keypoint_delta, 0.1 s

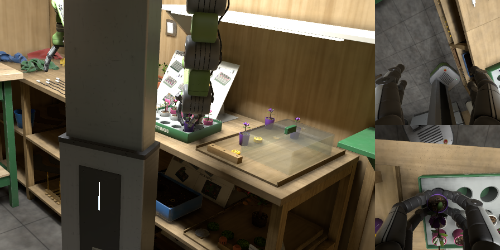R 50 565 1631, 0 100 0, -77 0 64, 18, tips 19 -17 146, 18 17 146, -18 19 146, -18 -19 146. L -480 397 1730, 0 100 0, 94 0 35, 126, tips 18 74 147, 18 -74 147, -18 -74 147, -18 74 147. Base. Camera 1473, 3 33 94, 100 -8 0

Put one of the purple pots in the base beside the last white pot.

R500506500488499510510499491t499510496i501486495m501486495r501516494 L500500500500500500500500500 B500500500
